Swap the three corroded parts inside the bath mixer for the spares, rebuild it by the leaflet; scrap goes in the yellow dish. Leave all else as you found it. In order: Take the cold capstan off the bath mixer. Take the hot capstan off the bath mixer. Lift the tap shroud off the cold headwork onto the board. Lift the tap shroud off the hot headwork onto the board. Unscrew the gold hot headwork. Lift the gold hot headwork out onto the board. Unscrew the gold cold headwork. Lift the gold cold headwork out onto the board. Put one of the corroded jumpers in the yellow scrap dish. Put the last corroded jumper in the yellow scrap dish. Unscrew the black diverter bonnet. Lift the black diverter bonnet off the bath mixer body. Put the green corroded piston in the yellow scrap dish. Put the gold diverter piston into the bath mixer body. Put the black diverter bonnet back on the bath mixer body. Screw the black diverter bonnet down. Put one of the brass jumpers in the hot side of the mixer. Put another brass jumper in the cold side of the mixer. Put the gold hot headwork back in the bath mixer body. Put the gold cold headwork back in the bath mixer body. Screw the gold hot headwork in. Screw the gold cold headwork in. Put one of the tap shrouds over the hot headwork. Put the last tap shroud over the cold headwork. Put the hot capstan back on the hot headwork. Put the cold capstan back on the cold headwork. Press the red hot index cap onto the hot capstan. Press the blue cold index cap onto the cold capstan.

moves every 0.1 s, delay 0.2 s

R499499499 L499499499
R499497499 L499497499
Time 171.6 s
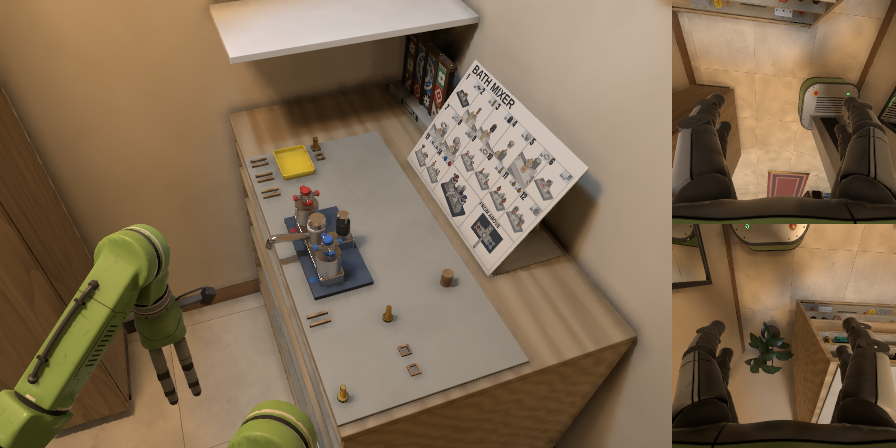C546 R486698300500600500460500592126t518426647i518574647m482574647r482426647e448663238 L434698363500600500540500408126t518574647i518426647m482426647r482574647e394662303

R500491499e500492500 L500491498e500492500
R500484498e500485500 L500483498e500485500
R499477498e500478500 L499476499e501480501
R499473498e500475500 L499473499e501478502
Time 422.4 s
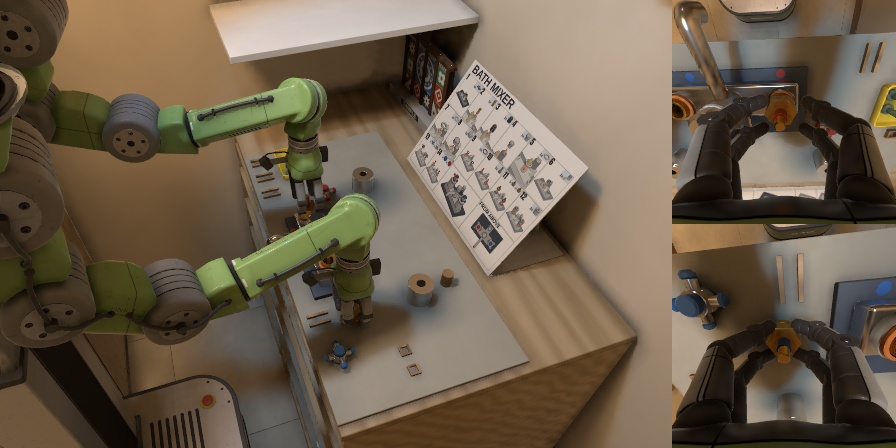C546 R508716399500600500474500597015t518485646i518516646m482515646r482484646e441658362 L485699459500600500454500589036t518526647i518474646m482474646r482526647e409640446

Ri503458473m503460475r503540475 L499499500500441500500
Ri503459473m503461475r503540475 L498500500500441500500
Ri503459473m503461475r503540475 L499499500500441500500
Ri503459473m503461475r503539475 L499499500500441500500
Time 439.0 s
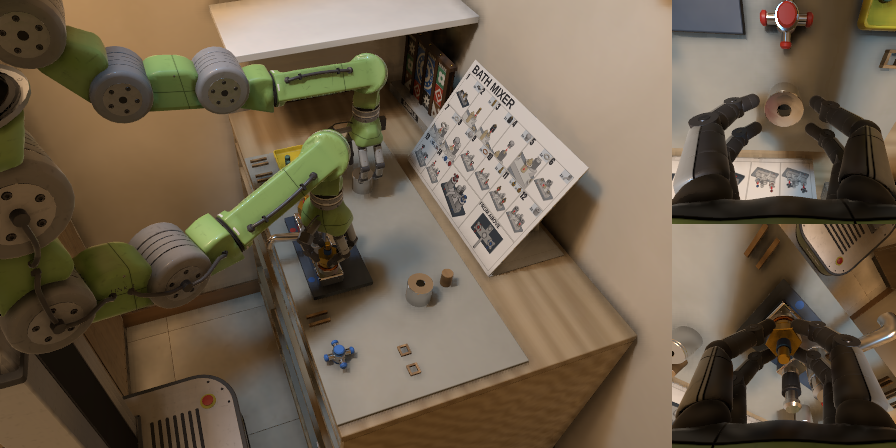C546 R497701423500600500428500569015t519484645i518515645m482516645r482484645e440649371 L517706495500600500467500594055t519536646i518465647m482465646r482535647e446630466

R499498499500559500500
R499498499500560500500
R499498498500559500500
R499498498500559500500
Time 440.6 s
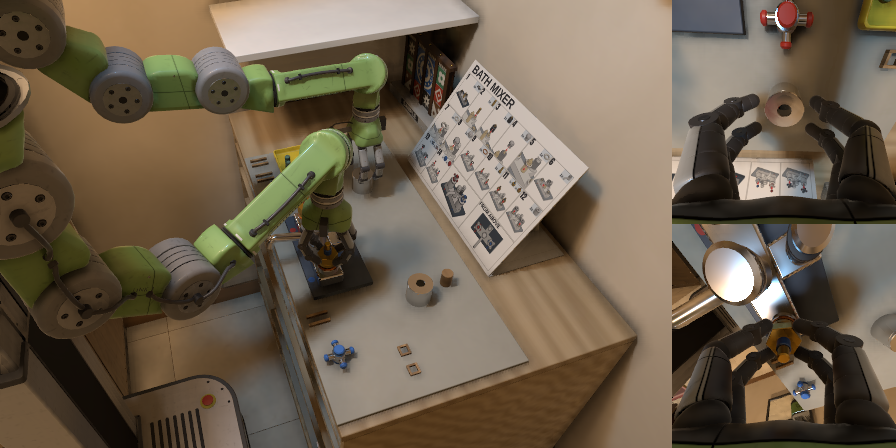C546 R497700422500600500599500488022t519480645i518518645m482519646r482481646e442657372 L517706494500600500467500594055t519536646i518465647m482465646r482535647e446630466

R500494496500467500500t500496501r500494501
R500496497500453500500t500499501
R499497498500444500500
R499498498500441500500
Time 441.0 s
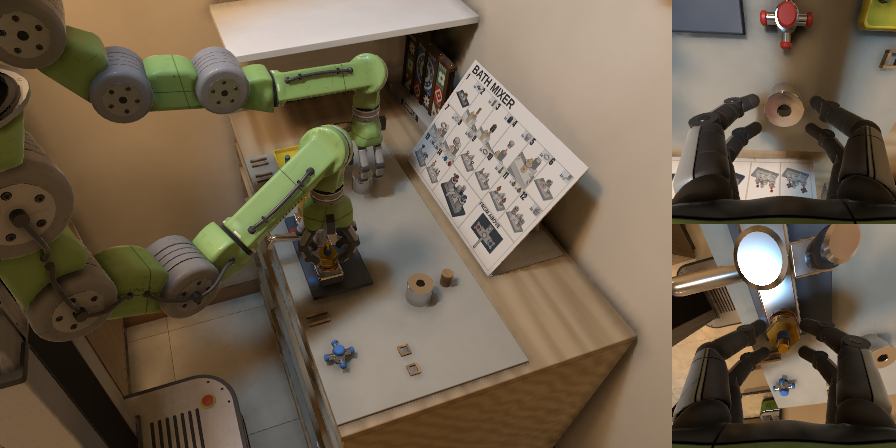C546 R498698422500600500594500533036t519474646i518526646m482526646r482474646e442655372 L517706494500600500467500594055t519536646i518465647m482465646r482535647e446630466

R499499499500441500500
R499500499500441500500
R499500499500441500500
R499499499500441501500
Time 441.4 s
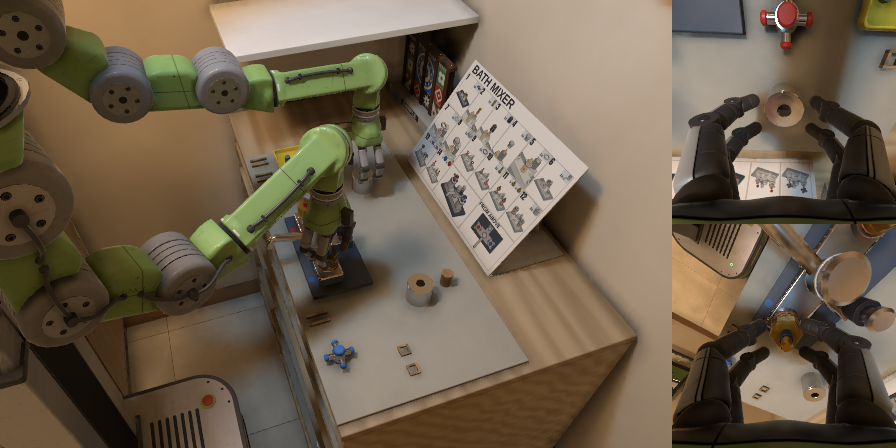C546 R498698421501600500536500593036t519474647i518526646m482526646r482474646e441653371 L517706494500600500467500594055t519536646i518465647m482465646r482535647e446630466

R500499499500441500500
R499499499500441500500
R499500499500441500500
R499499500500441500500
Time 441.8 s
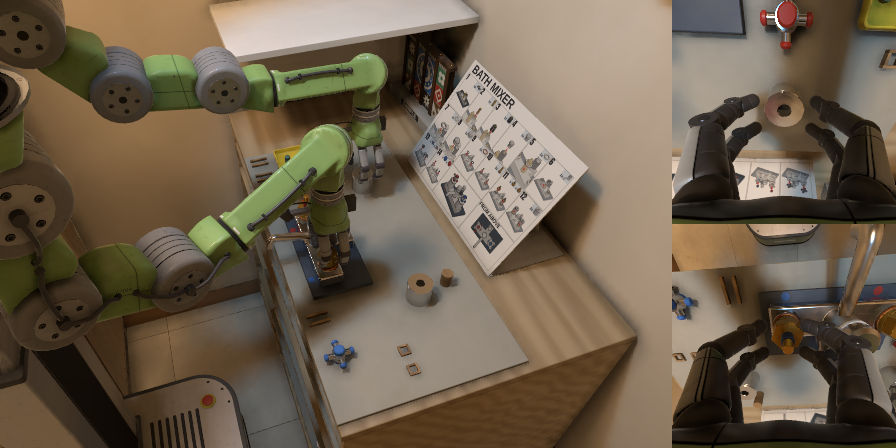C546 R498698421500600500451500587036t519474647i518526646m482526646r482474646e441650371 L517706494500600500467500594055t519536646i518465647m482465646r482535647e446630466

R499499499500441500500
R499499499501441500500
R499499499501441500500
R499499499500441500500
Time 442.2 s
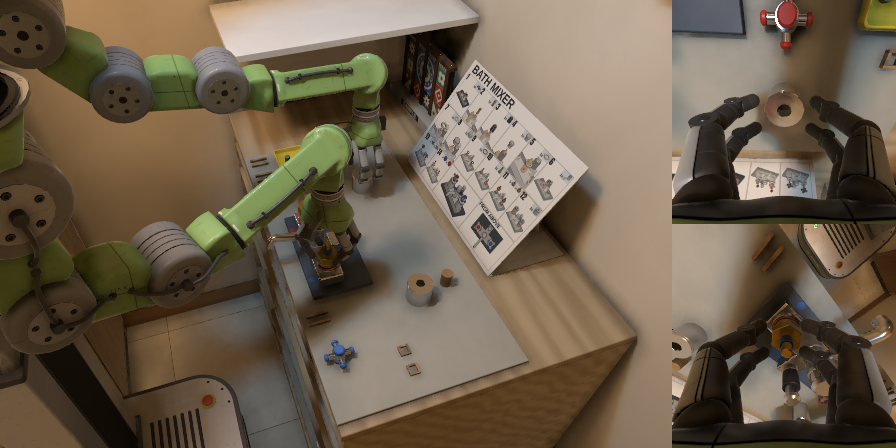C546 R497698422500600500402500519036t519474647i518526646m482526646r482474646e440646370 L517706494500600500467500594055t519536646i518465647m482465646r482535647e446630466

R499499499500441500500
R499499499500441499500
R499500499501441499500
R499500499500441500500
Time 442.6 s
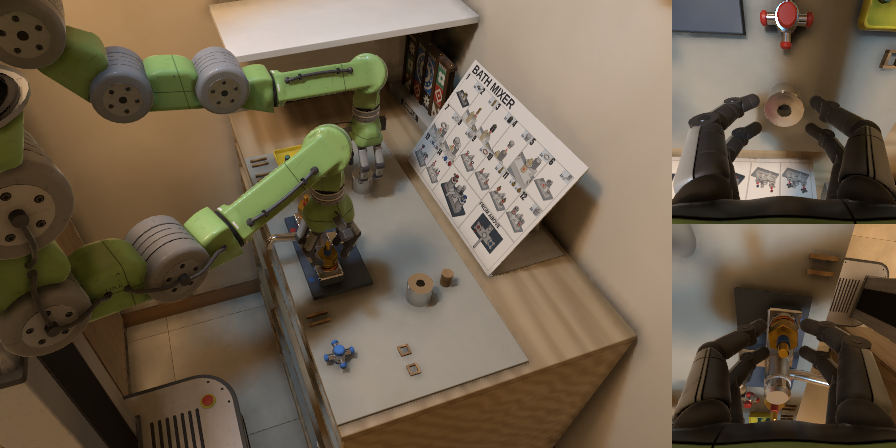C546 R498698421500600500422500437036t519474647i518526646m482526646r482474646e440643370 L517706494500600500467500594055t519536646i518465647m482465646r482535647e446630466

R500499499500441500500
R499498499500441500500
R499501500500448500500
R498504501500459500500
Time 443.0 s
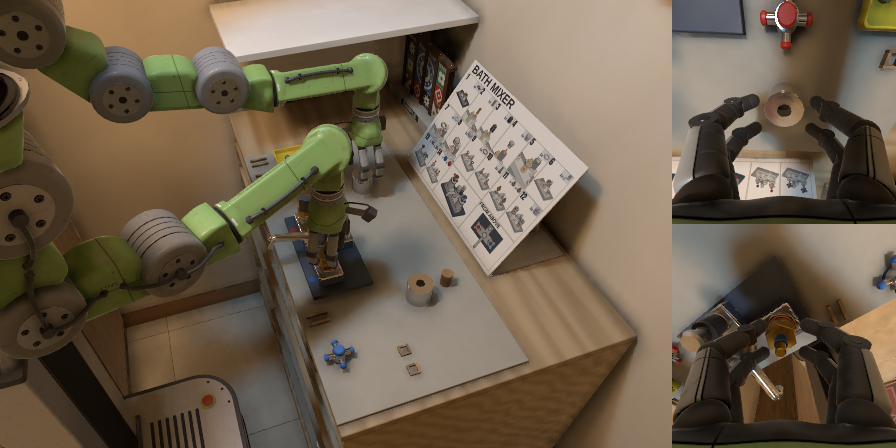C546 R498698421500600500498500400036t519474647i518526646m482526646r482474646e440640370 L517706494500600500467500594055t519536646i518465647m482465646r482535647e446630466

R498506502501474500500t500505500i500495500m500495500r500505500
R498507501501488500500i500490500m500490500r500510500
R499506500t500506500m500495500r500506500
R499502499t500506500i500496500m500495500r500505500
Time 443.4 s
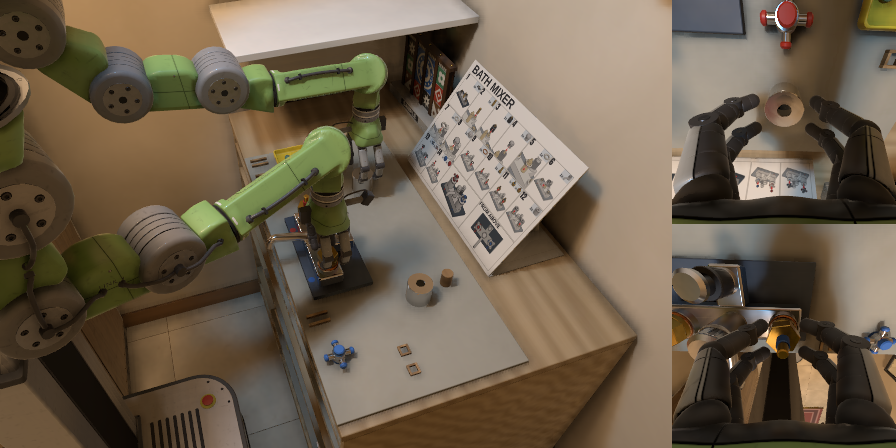C546 R497700422500600500539500408028t519478647i518522646m482522647r482478646e440639370 L517706494500600500467500594055t519536646i518465647m482465646r482535647e446630466

Rt500504499i500496499m500495499r500505499
R499499499t500513495i500483493m500480493r500519493
Rt500521490i500471485m500470485r500529485
R499499499500507500500t500516493i500478490m500477489r500522490
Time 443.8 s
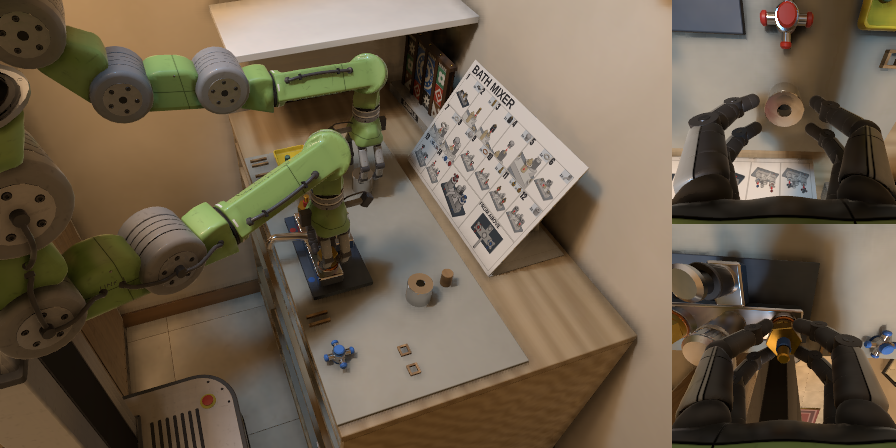C546 R497701422500600500539500408018t519482647i518516646m482517646r482483646e440639370 L517706494500600500467500594055t519536646i518465647m482465646r482535647e446630466

R499499499500518500500t500514493i500481491m500479490r500520491
R499498499500533500500t499513494i500481492m500480491r500519492
R499498499500547500500
R499498499500556500500t499516493i500478490m500476489r500523489
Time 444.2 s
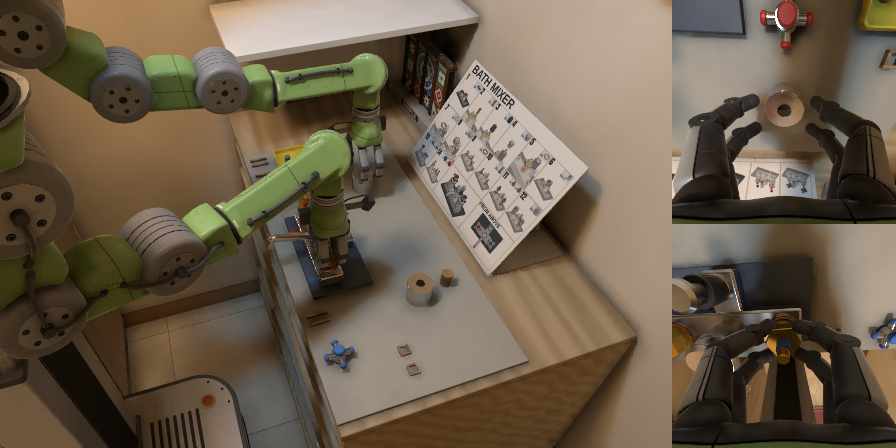C546 R497701422499600500514500401017t519483646i518515645m482516646r482484646e440641370 L517706494500600500467500594055t519536646i518465647m482465646r482535647e446630466

R499499499500559499500t500520491i500473486m500472485r500528486
R499499499500559499500t500522489i500470484m500468482r500531483
R499498499500559500500t500523488i500469482m500467481r500532482
R500498499500559500500t499523489i500469483m500468482
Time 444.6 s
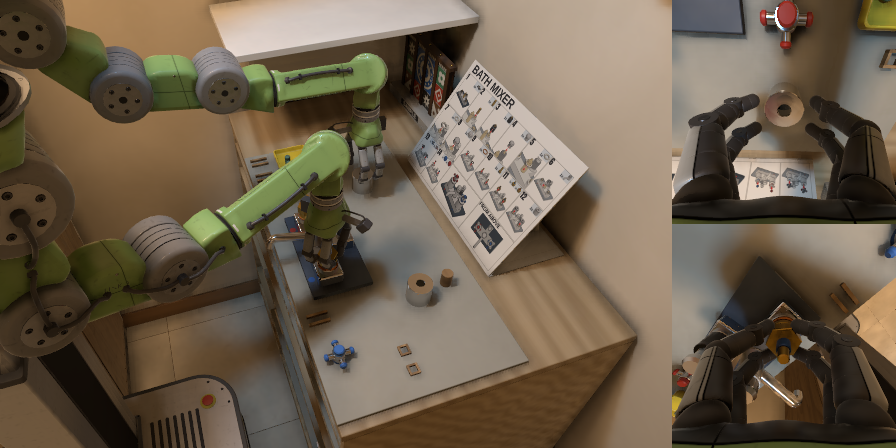C546 R497701422500600500435500424016t519483646i518515645m482516646r482484645e439645370 L517706494500600500467500594055t519536646i518465647m482465646r482535647e446630466

R500498499500559500500
R500498499500559500500t499523489m500467481r500532482
R500498499500559500500
R500498499500559500500
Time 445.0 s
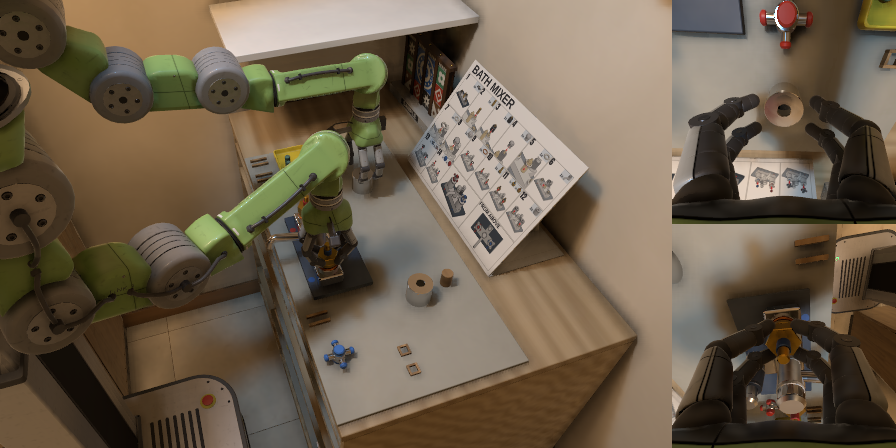C546 R497702423500600500400500500015t519483645i518515645m482516646r482484645e440649371 L517706495500600500467500594055t519536646i518465647m482465646r482535647e446630466

R500498499500559500500e503503502
R500498498500559500500
R499498498500559500500
R499498498500559500500
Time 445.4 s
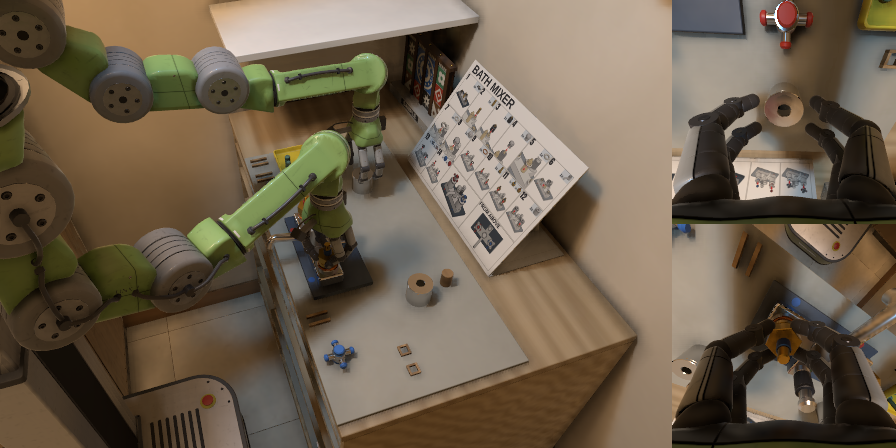C546 R497702423500600500436500577015t519483645i518515645m482516646r482484645e440651371 L517706495500600500467500594055t519536646i518465647m482465646r482535647e446630466

R499498498500559500500
R499498498500559500500
R499498498500559500500
R499498498500560500500
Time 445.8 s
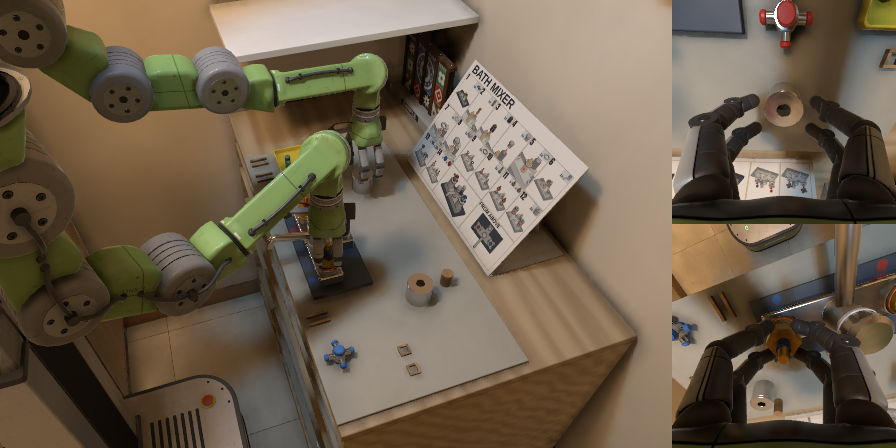C546 R497702423500600500517500598015t519483645i518515645m482516646r482484645e441655371 L517706495500600500467500594055t519536646i518465647m482465646r482535647e446630466

R499498498500560500500
R499498498500559500500
R499498499500559500500
R499498499500552500500t500512495i500483493m500482492r500517493
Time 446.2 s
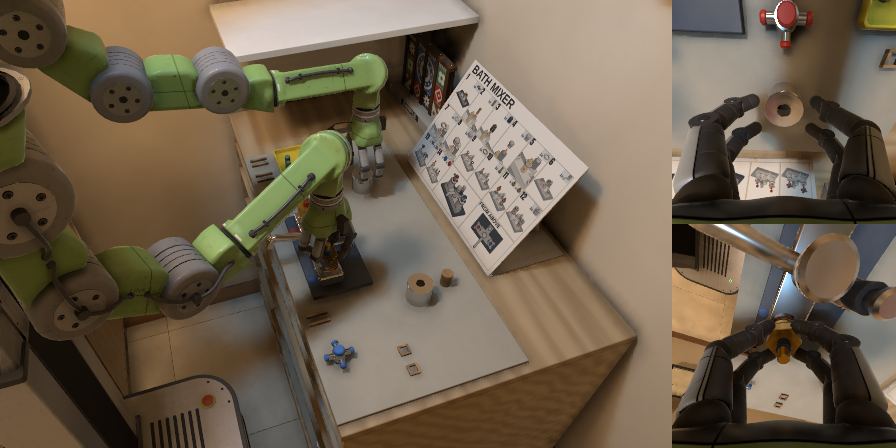C546 R497702423500600500587500549015t519483645i518515645m482516646r482484645e441658372 L517706495500600500467500594055t519536646i518465647m482465646r482535647e446630466

R499498499500541500500t500501500i500500501m500499500r500501500
R499498499500526500500t500499500i500501500m500501500r500499500
R499499499500512500500t500499500i500501500m500501500r500499500
R499498499t500499499i500501499m500501499r500499499
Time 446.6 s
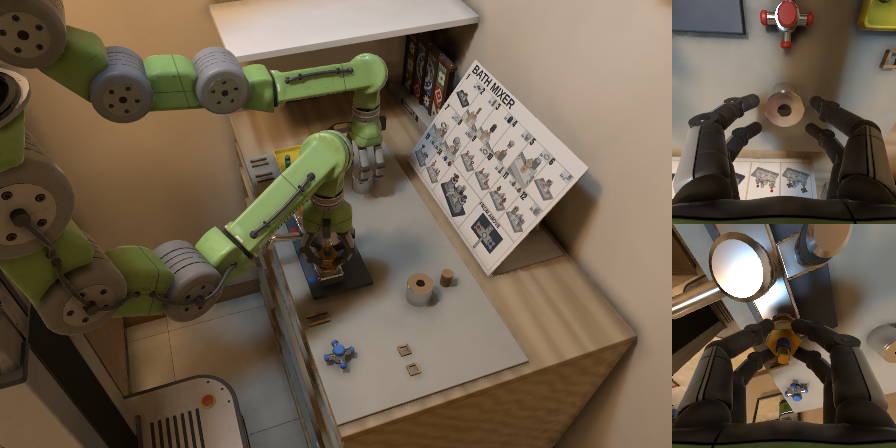C546 R497702422500600500600500491019t519481646i518517646m482518646r482482646e442659373 L517706494500600500467500594055t519536646i518465647m482465646r482535647e446630466

R499496499t500498499i500502499m500502499r500498499
R499494498500493500500t499494500i500508500m500507500r500493500
R499492497500481500500t499493501i500508501m500507501r500491501
R499494496500467500500t500496501r500494501
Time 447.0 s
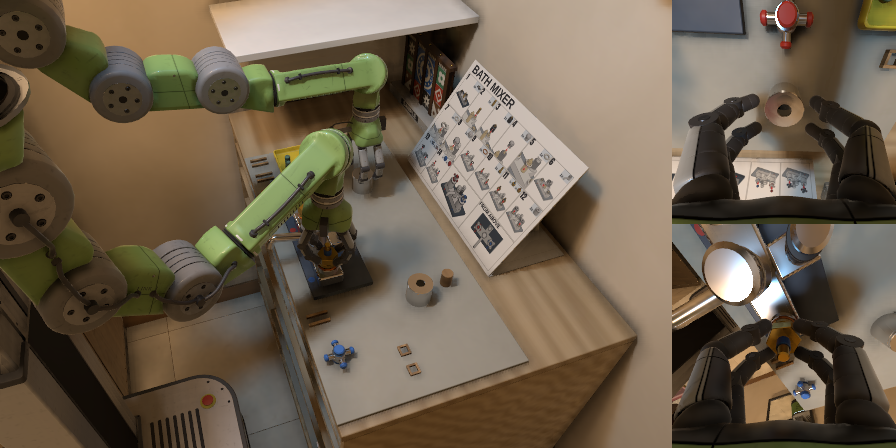C546 R497700422500600500600500495029t519477646i518522645m482522646r482478646e442659373 L517706494500600500467500594055t519536646i518465647m482465646r482535647e446630466

R500496497500453500500
R500498498500444500500
R499498499500441500500
R499499498500440500500
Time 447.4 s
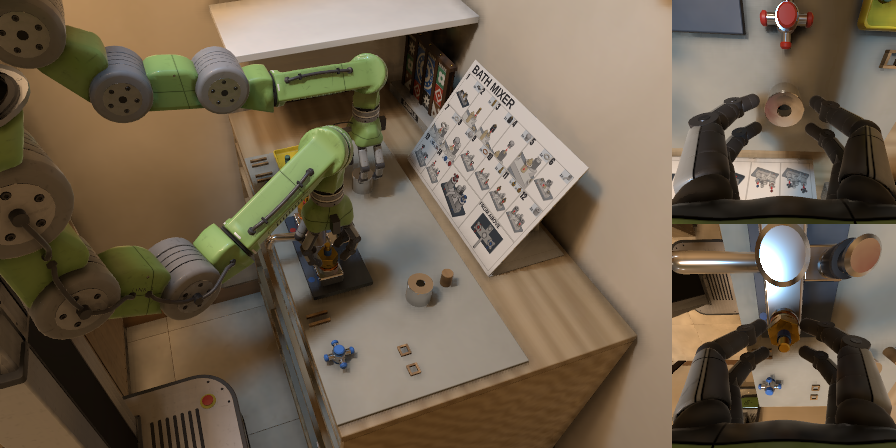C546 R498698422500600500585500552035t519474646i518526646m482526647r482474646e442657372 L517706494500600500467500594055t519536646i518465647m482465646r482535647e446630466

R499499499500441500500
R499500499500442500500
R499499499500441500500
R499499499500441500500
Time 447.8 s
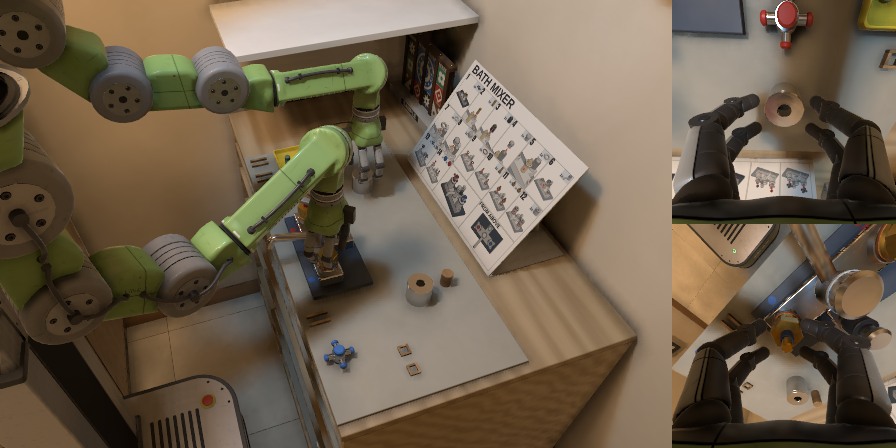C546 R498698422500600500515500599035t519474646i518526646m482526647r482474646e441654371 L517706494500600500467500594055t519536646i518465647m482465646r482535647e446630466

R499499499500441500500
R499500499500441500500
R499499499500441500500
R499499499500441500500
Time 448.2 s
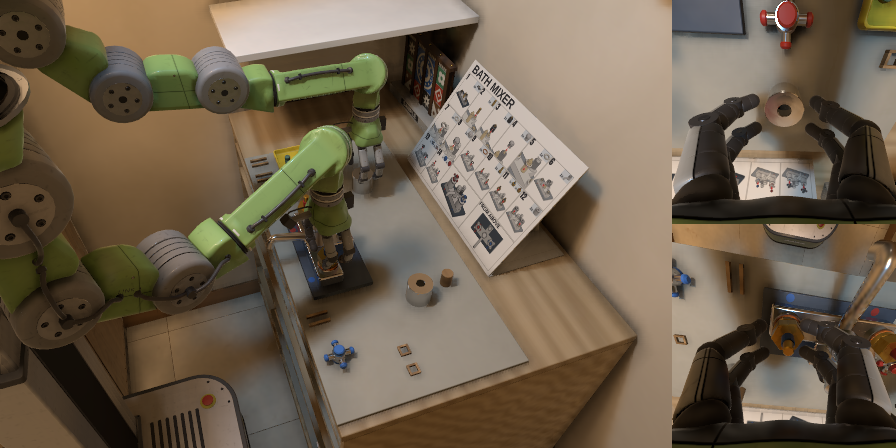C546 R497698421500600500434500575035t519474646i518526646m482526647r482474646e441651371 L517706494500600500467500594055t519536646i518465647m482465646r482535647e446630466

R499499499500441500500
R500499499500441500500
R499500499500442500500
R499499500500441500500
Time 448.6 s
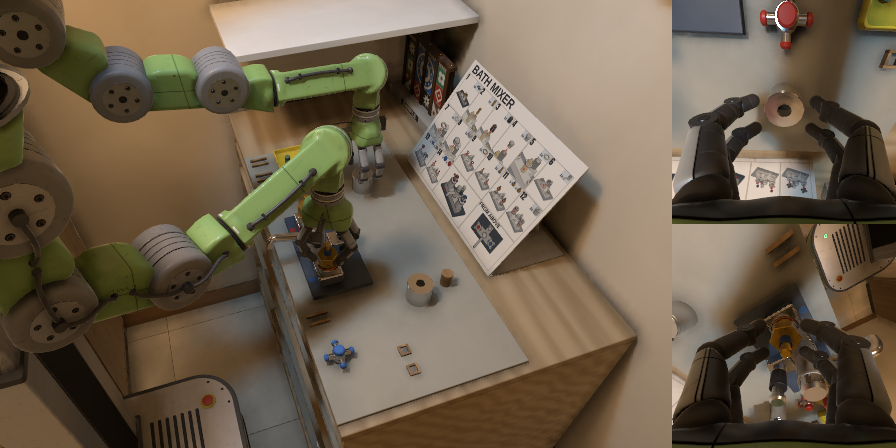C546 R498698421500600500400500497035t519474646i518526646m482526647r482474646e440648371 L517706494500600500467500594055t519536646i518465647m482465646r482535647e446630466

R499499499501441500500
R499499499501441500500
R499499499500441500500
R499499499500441499500
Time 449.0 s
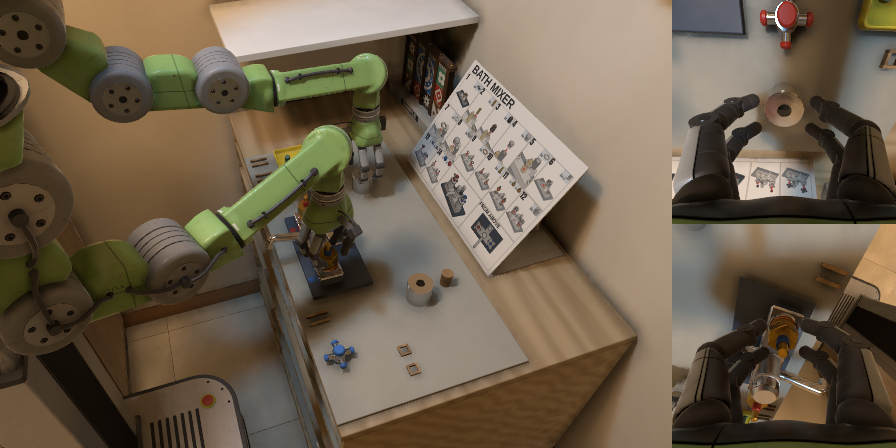C546 R497699421499600500438500422035t519474646i518526646m482526647r482474646e440644370 L517706494500600500467500594055t519536646i518465647m482465646r482535647e446630466

R499500499501441500500
R499501500500447500500
R499503501500459500500
R498505502500474500500t500505500i500495500m500495500r500505500
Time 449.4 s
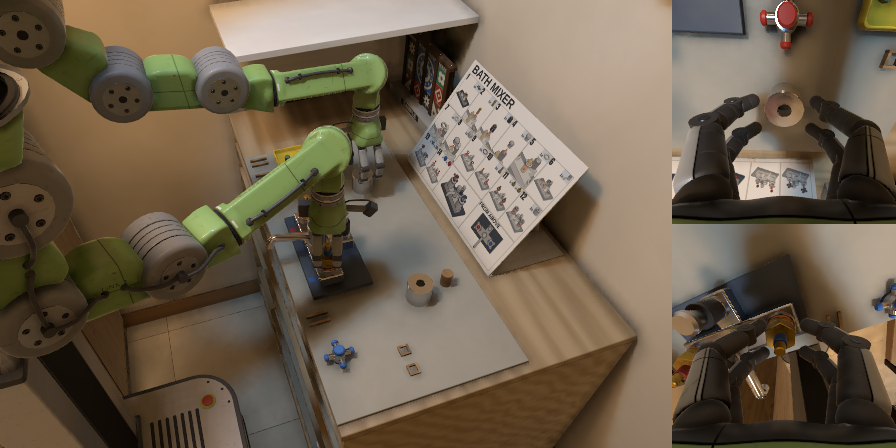C546 R497699422500600500524500403035t519474646i518526646m482526647r482474646e440641370 L517706494500600500467500594055t519536646i518465647m482465646r482535647e446630466

R498507501501489500500t500510500i500490500r500510500
R499506500t500505500i500496500m500495500
Rt500505500i500495500m500495500r500504500
R499499499500500499500t499499500i500497500m500495500r500503500
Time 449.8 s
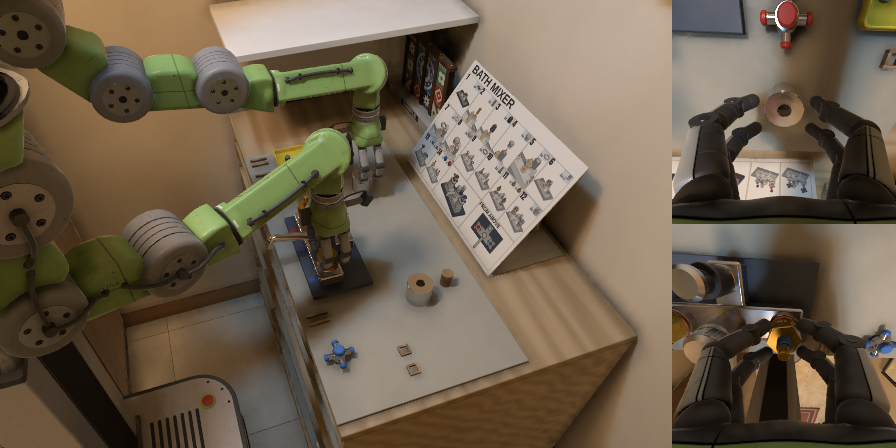C546 R497702422499600500539500408022t519481647i518519646m482522647r482481646e440641370 L517706494500600500467500594055t519536646i518465647m482465646r482535647e446630466

Rt500505498i500493498m500493498r500507498
Rt500517493i500478490m500477490r500524490
Rt500527486i500465480m500465480r500536479e503485502
Re503485502
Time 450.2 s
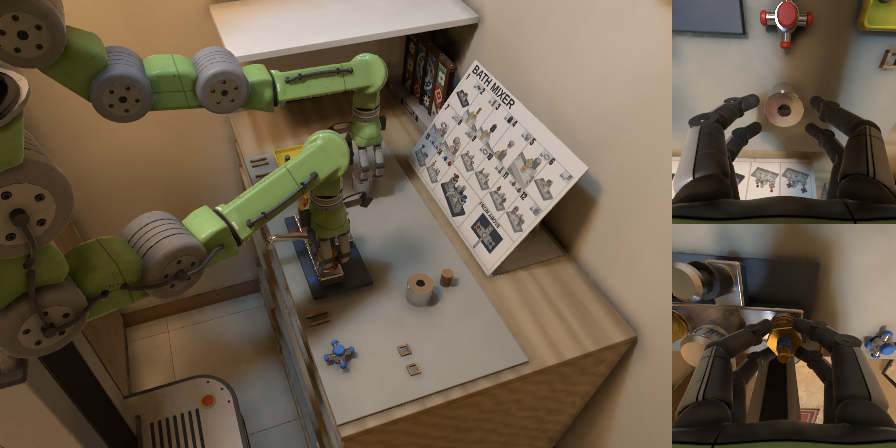C546 R497702422500600500540500408018t519482646i518516646m482518646r482484646e440642370 L517706494500600500467500594055t519536646i518465647m482465646r482535647e446630466

Re503487502
R499499499500502500500t499523488m500467482r500533481
R499499499500512500500t499523489i500468482m500468483r500532482
R499499499500525500500t499520491i500471485m500472486r500528485
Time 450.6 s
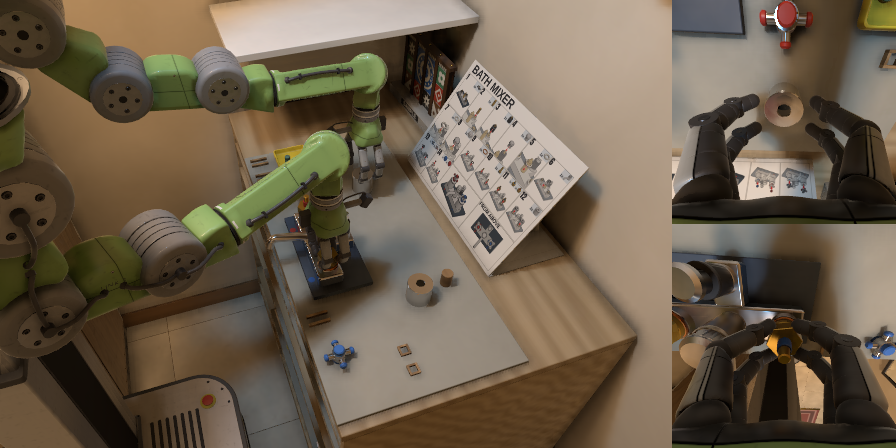C546 R497702423500600500539500408016t519484645i518516645m482517645r482485645e440641370 L517706495500600500467500594055t519536646i518465647m482465646r482535647e446630466

R499499499500541500500t499515494i500478490m500478490r500522490
R499499498500553500500
R499499498500558500500t499516493i500477489r500523489
R499499499500559500500t500519492i500474488m500475488r500526487
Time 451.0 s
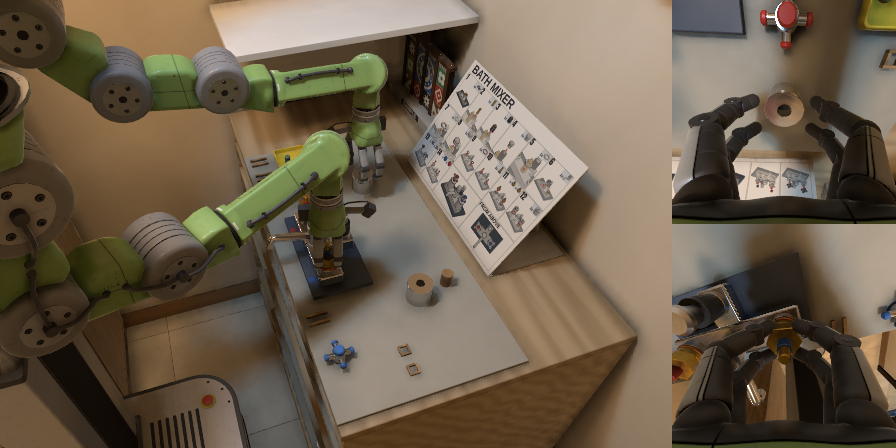C546 R497702423500600500484500401017t519483646i518516645m482517646r482485646e440643370 L517706494500600500467500594055t519536646i518465647m482465646r482535647e446630466

R499499498500560500500t500521491i500472486m500472486r500528485
R499499498500559500500t499521490i500471485m500471485r500529484
R499499498500559500500i500472486m500472486r500529485
R499499498500559500500t499519491m500473487r500528486
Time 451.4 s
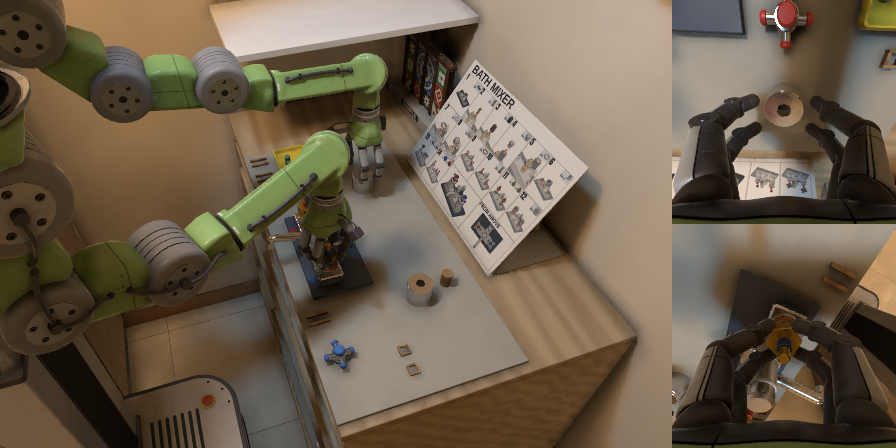C546 R497702423500600500409500458016t519484646i518516645m482517645r482485646e440647371 L517706495500600500467500594055t519536646i518465647m482465646r482535647e446630466

R499499499500559500500i500473487r500527486
R499499499500559500500
R499499498500559500500i500474487m500474487
R499499498500559500500
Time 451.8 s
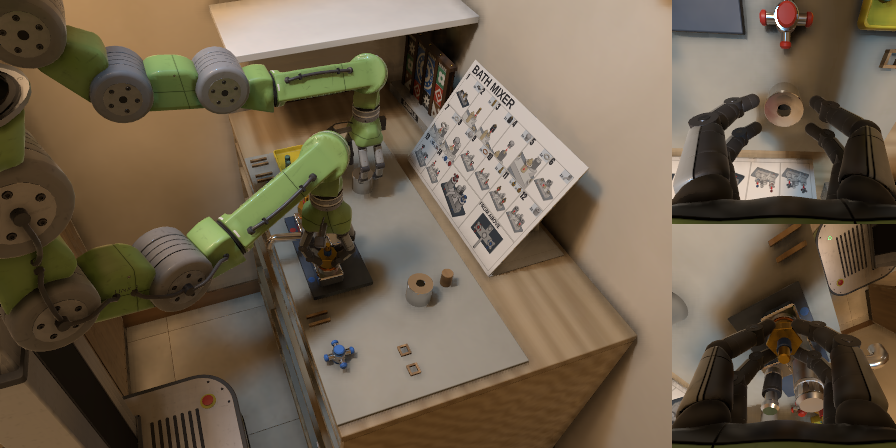C546 R497702423501600500405501532016t519484646i518516645m482517646r482485646e440651371 L517706494500600500467500594055t519536646i518465647m482465646r482535647e446630466

R499499499500560500500e503503502
R499498499500559500500
R499498499501559500500
R499499499501560500500
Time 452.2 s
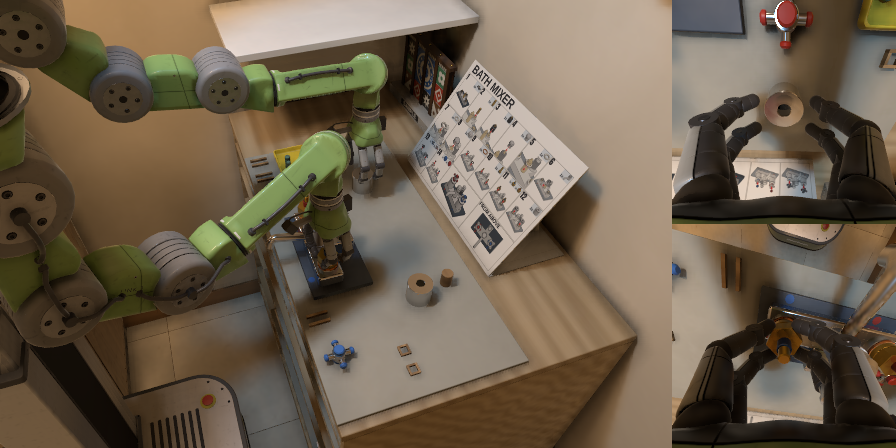C546 R497702422500600499464501593016t519484646i518516645m482517646r482485646e441653371 L517706494500600500467500594055t519536646i518465647m482465646r482535647e446630466

R499499499500559500500
R499498499500558500500
R499498499500559500500
R499499499500559500500
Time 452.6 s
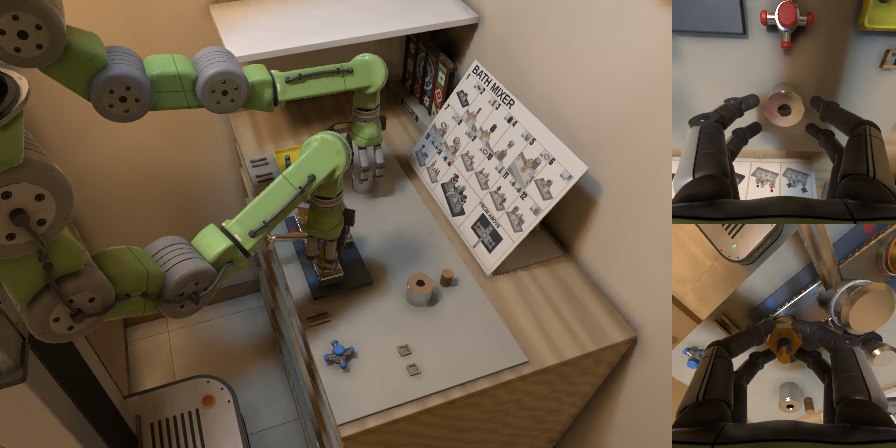C546 R497702422500600500548500588016t519484646i518516645m482517646r482485646e441656372 L517706494500600500467500594055t519536646i518465647m482465646r482535647e446630466

R499499499500559500500
R499498499500557500500t500514494i500480491m500480491r500521490
R499498499500547500500t500505499i500493498m500493498r500507498
R499499499500534499500t500499500i500501500m500501500r500499500
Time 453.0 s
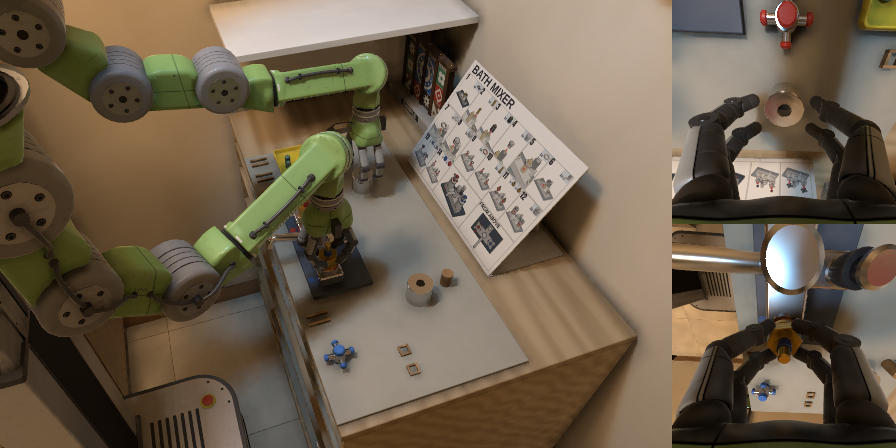C546 R497702422500600500598500520016t519484646i518516645m482517646r482485646e442659372 L517706494500600500467500594055t519536646i518465647m482465646r482535647e446630466

R499499499500519499500t500499500m500501500r500499500
Rt500499500i500501500m500501500r500499500
R500497499t500498500i500502500m500501500r500498500
R500494499500498500500t499495500i500506500m500505500r500493500
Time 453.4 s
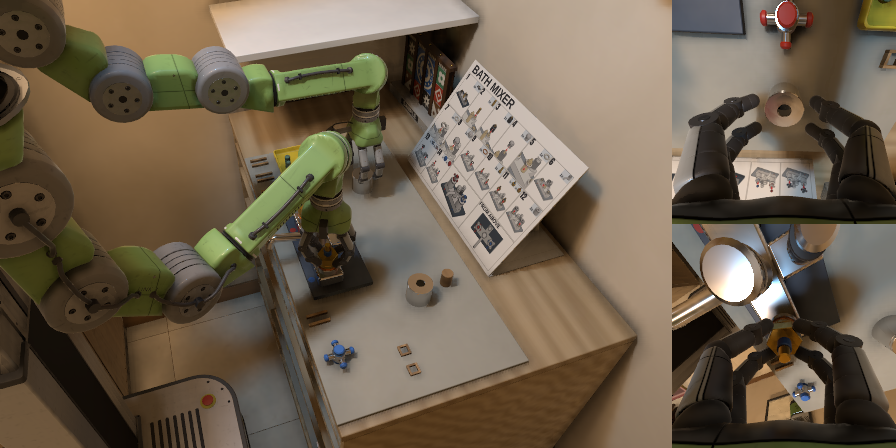C546 R497702422500600500599500488021t519481646i518518646m482520646r482483646e442660372 L517706494500600500467500594055t519536646i518465647m482465646r482535647e446630466

R500493498500488500500t499492500i500508500m500507500r500490500
R499493497500475500500t499494500r500492500
R499495496500459500500t500497500m500503500r500496500
R499496497500447500500
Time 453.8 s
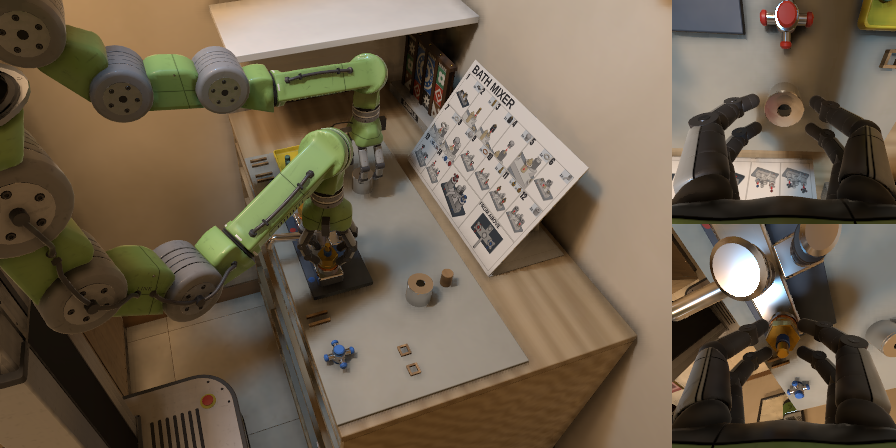C546 R497700422500600500600500506035t518474647i518525646m482525646r482474646e442659372 L517706494500600500467500594055t519536646i518465647m482465646r482535647e446630466

R499498498500442501500
R499499499500441501500
R500500499500441500500
R500499499500441500500
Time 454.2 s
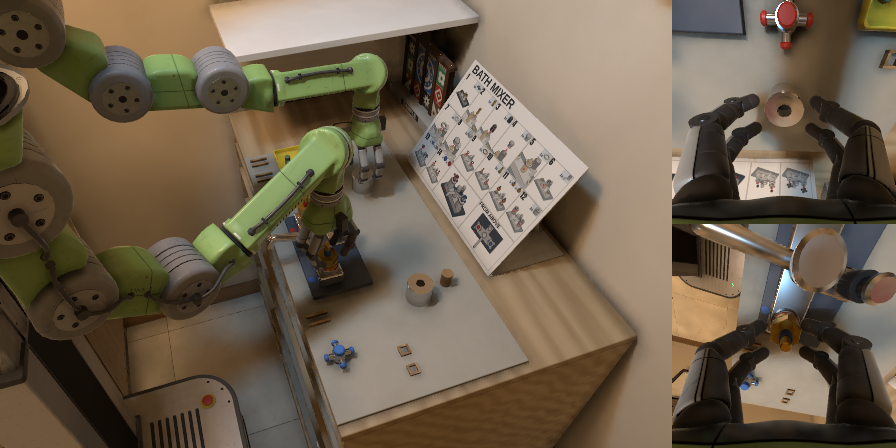C546 R497699421500600500555500583037t519473647i518527646m482526646r482473646e442656372 L517706494500600500467500594055t519536646i518465647m482465646r482535647e446630466

R499499499500441500500
R499499499501441500500
R499499499501441500500
R499500499500441500500
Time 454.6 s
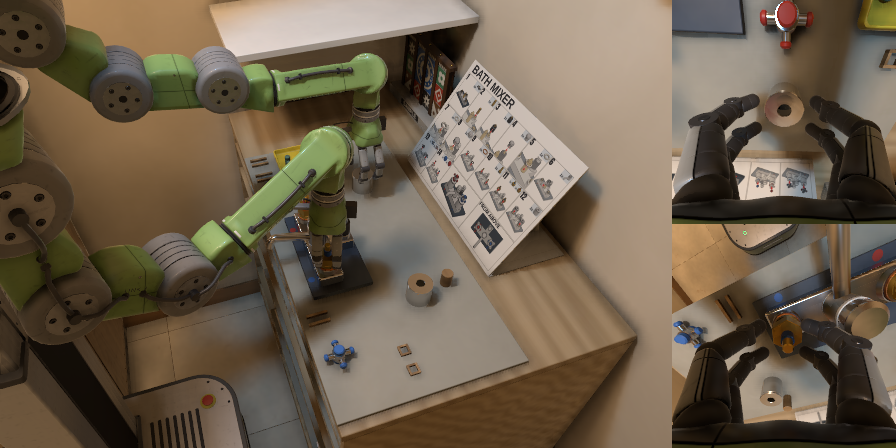C546 R498699421500600500482500598037t519473647i518527646m482526646r482473646e441653371 L517706494500600500467500594055t519536646i518465647m482465646r482535647e446630466

R499500499500441499500
R499499499500441500500
R499499499500441500500
R499499499500441500500
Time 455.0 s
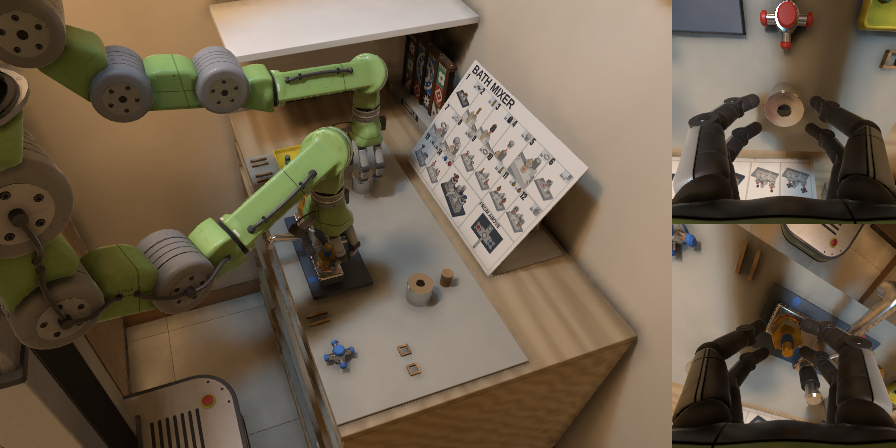C546 R498699421500600500413500549037t519473647i518527646m482526646r482473646e441650371 L517706494500600500467500594055t519536646i518465647m482465646r482535647e446630466

R499499499500442500500
R499499499501441500500
R499500499501441500500
R499499499500441499500
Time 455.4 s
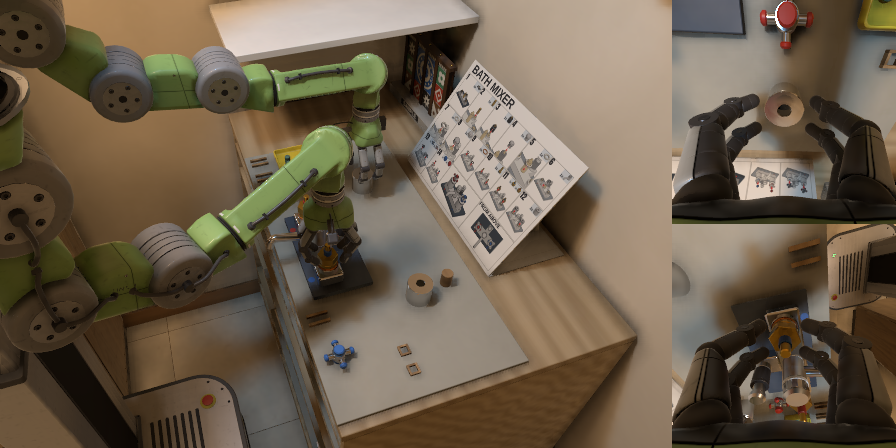C546 R497699421499600500406499465037t519473647i518527646m482526646r482473646e440647371 L517706494500600500467500594055t519536646i518465647m482465646r482535647e446630466

R499499499500441499500
R499500499500441500500
R499499499500441500500
R499499500501443500500
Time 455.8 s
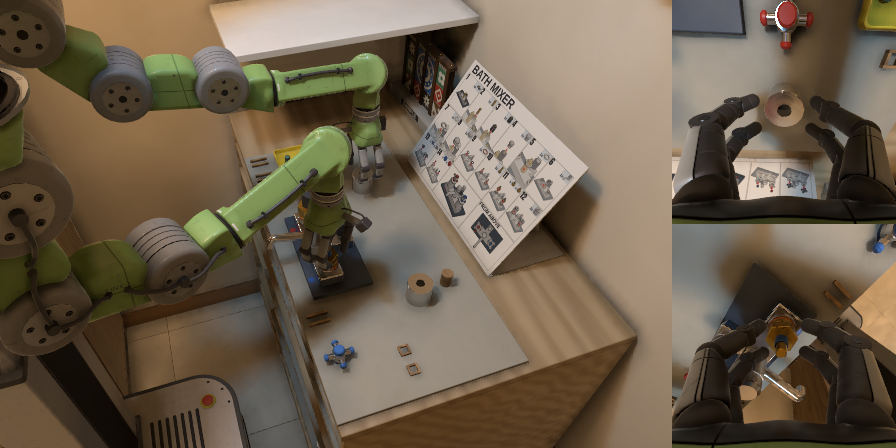C546 R498699421500600500466500406037t519473647i518527646m482526646r482473646e440644370 L517706494500600500467500594055t519536646i518465647m482465646r482535647e446630466

R499502501501453500500
R498505501500466500500t500503500i500498500m500498500r500502500
R498507501500482500500t500508500i500493500m500492500r500508500
R499506501t500512500i500489500m500489500r500511500
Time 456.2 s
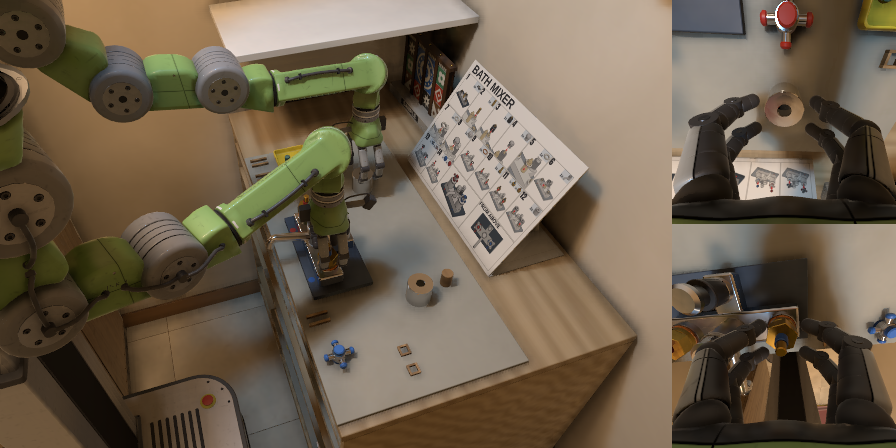C546 R497700422500600500534500406036t519474646i518526646m482526646r482474646e440642370 L517706494500600500467500594055t519536646i518465647m482465646r482535647e446630466

R499504500t500507500i500489500m500490500r500511500
Rt500508497i500489496m500489496r500511496
Rt500520489i500473485m500470484r500528485
Rt500532480i500459471m500456469r500542470
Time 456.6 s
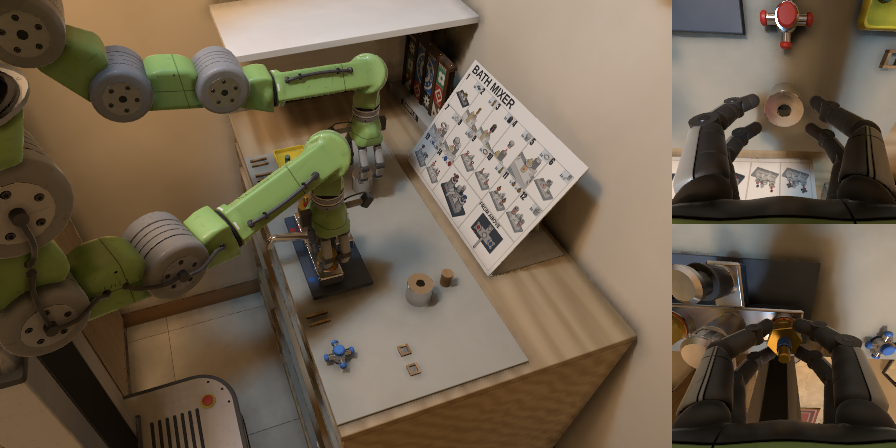C546 R497702423500600500539500408019t519482647i518517646m482518647r482483647e440642371 L517706494500600500467500594055t519536646i518465647m482465646r482535647e446630466

R499499499500502500500m500457470
R499499499500511500500t499525486i500467480m500464478r500534479
R499498499500524499500t499522489i500471484m500468482r500530483
R499498499500539499500m500467482
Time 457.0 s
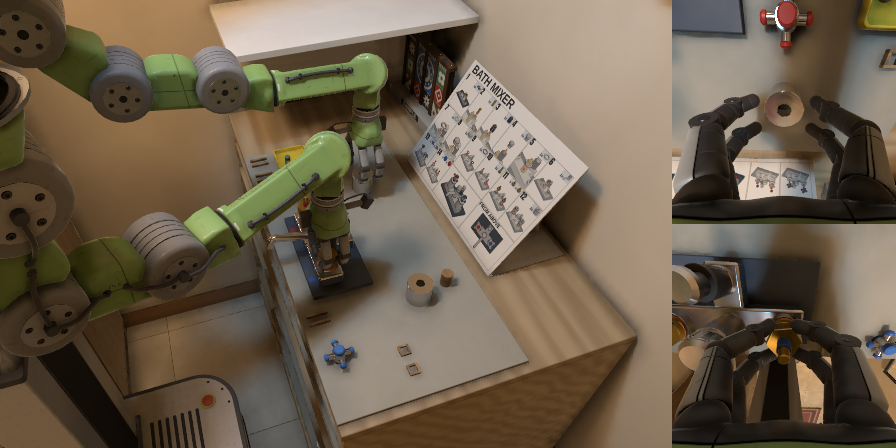C546 R497702423499600500533500406014t520485645i518515644m482516645r482485645e440643371 L517706494500600500467500594055t519536646i518465647m482465646r482535647e446630466

R499499499500550500500
R499499499500555500500t499525486i500466479m500463477r500535479
R499498499500557500500t499529483i500462475m500459473r500539474
R499498499500557500500t499532481i500458471m500456469r500542470
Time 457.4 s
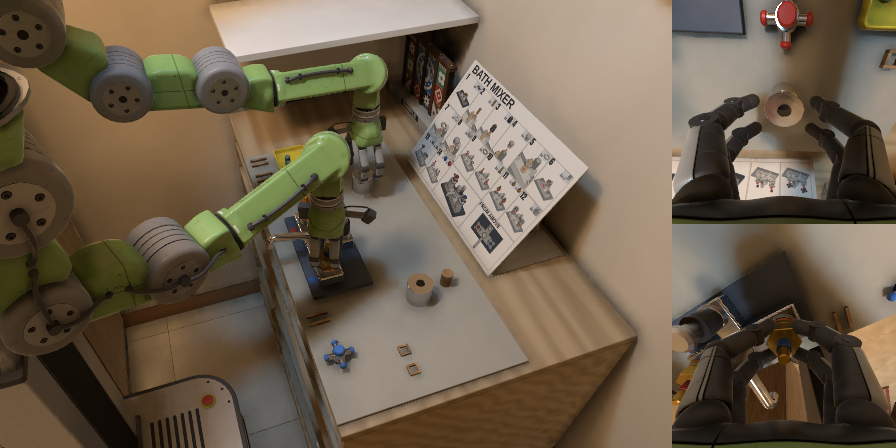C546 R497702422500600500467500406015t520484645i518515644m482516645r482485645e440646371 L517706494500600500467500594055t519536646i518465647m482465646r482535647e446630466

R499498499500557500500
R499498499500556500500
R499498499500556500500t498531481
R499498499500557500500
